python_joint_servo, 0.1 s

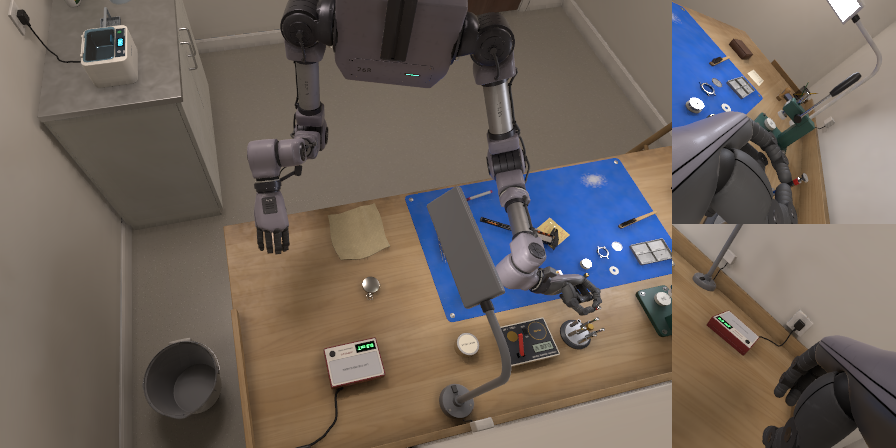R joints 6 -3 131 10 -87 -19, 484 -225 171, 26 0 -97, 91 34 24, 30, tips 15 24 124, 22 69 125, 5 69 125, -13 70 122, -33 71 109. L joints 17 23 84 128 82 -10, 548 577 130, 71 69 -14, 70 -69 19, 0, tips 15 -38 109, 21 -52 110, 5 -45 63, -12 -43 56, -28 -40 51. Torso joints 520. Base. Camera 965 -44 1178, -48 -4 -88, -13 99 2
right.servo_j([0.097, -0.056, 2.294, 0.169, -1.522, -0.333])
right.gripper.move(0.030)
right.move_thumb(0.015, 0.024, 0.124)
right.move_index(0.022, 0.069, 0.125)
right.move_middle(0.005, 0.069, 0.125)
right.move_ring(-0.013, 0.070, 0.122)
right.move_little(-0.033, 0.071, 0.109)
left.servo_j([0.299, 0.406, 1.463, 2.228, 1.428, -0.167])
left.gripper.move(0.000)
left.move_thumb(0.015, -0.038, 0.109)
left.move_index(0.021, -0.052, 0.110)
left.move_middle(0.005, -0.045, 0.063)
left.move_ring(-0.012, -0.043, 0.056)
left.move_little(-0.028, -0.040, 0.051)
torso.move(0.520)
base.move(0.000, 0.000, 0.000)

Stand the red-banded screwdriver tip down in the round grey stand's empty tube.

right.servo_j([0.097, -0.056, 2.294, 0.170, -1.523, -0.332])
right.move_index(0.023, 0.069, 0.126)
left.servo_j([0.312, 0.395, 1.431, 2.217, 1.412, -0.153])
left.move_thumb(0.016, -0.043, 0.106)
left.move_index(0.021, -0.047, 0.107)
left.move_ring(-0.012, -0.042, 0.056)
left.move_little(-0.027, -0.040, 0.051)
